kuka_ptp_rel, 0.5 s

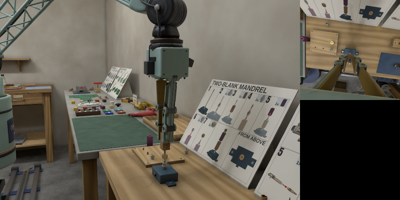R joints 51 58 60 0 63 -51, 669 -782 138, 0 0 -100, 1 -100 0, 21. Torso joints 176. Camera 394 -1458 346, 32 94 -15, 95 -32 0

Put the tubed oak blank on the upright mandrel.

PTP_REL {A1 0.01, A2 0.47, A3 0.58, A4 0.00, A5 -1.06, A6 -0.01}
GRIP(12.0)
